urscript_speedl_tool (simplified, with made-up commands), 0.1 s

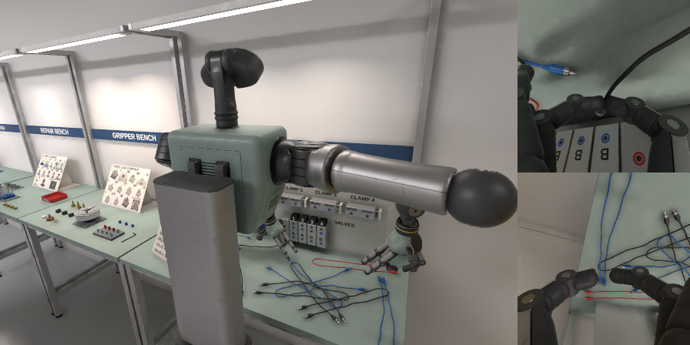R 408 575 732, 1 100 8, -99 0 14, 11, tips 0 -15 129, 23 102 130, 0 13 130, -23 102 130. L 71 750 1176, 32 94 12, -48 5 88, 0, tips 0 9 129, 23 -81 144, 0 -6 131, -23 -88 141. Base. Camera 793, -2 31 95, 100 5 0

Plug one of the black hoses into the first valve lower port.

right: speedl(in_tool([0.000, 0.000, 0.000, 0.00, 0.00, 0.00]), a=5)
right: rq_move(232)
right: set_thumb([0.000, 0.000, 0.000])
right: set_index([0.000, 0.000, 0.000])
right: set_middle([0.000, 0.000, 0.000])
right: set_ring([0.000, 0.000, 0.000])
left: speedl(in_tool([-0.059, -0.042, -0.020, -0.24, 0.00, -0.57]), a=5)
left: rq_move(255)
left: set_thumb([0.000, 0.000, 0.000])
left: set_index([0.000, 0.003, 0.011])
left: set_middle([0.000, -0.010, 0.010])
left: set_ring([0.000, 0.000, 0.000])
set_base([0.000, 0.000, 0.00])
